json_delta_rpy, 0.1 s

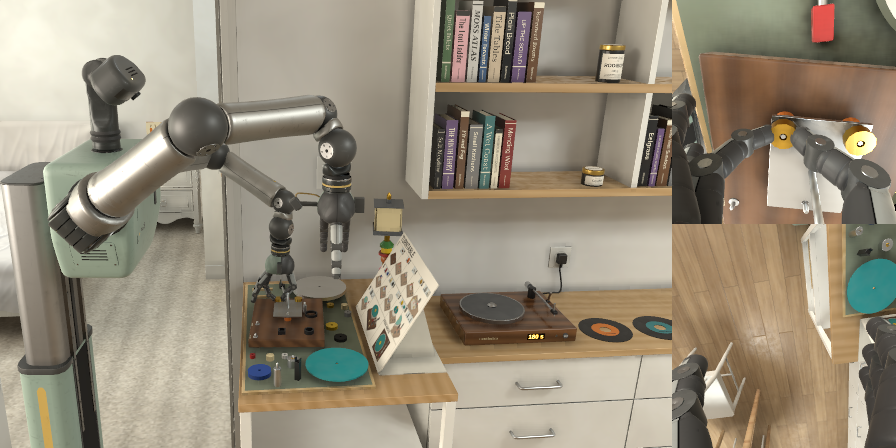R 571 -199 453, 0 0 -100, 0 100 0, 126, tips 0 -75 145, 23 74 147, 0 74 147, -23 74 147. L 418 423 74, -4 -1 -100, 100 1 -4, 11, tips 0 15 143, 23 -78 145, 0 -14 146, -23 -78 145. Base. Camera 519 -1476 954, 4 95 -32, 100 -3 2

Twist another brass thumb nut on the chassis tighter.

{"left": {"grip": 0.00, "thumb": {"thumb_x": 0.0, "thumb_y": -7.2, "thumb_z": -3.0}, "index": {"index_x": 0.0, "index_y": 4.0, "index_z": 3.0}, "middle": {"middle_x": 0.0, "middle_y": 10.7, "middle_z": -5.0}, "ring": {"ring_x": 0.0, "ring_y": 4.0, "ring_z": 4.0}}}
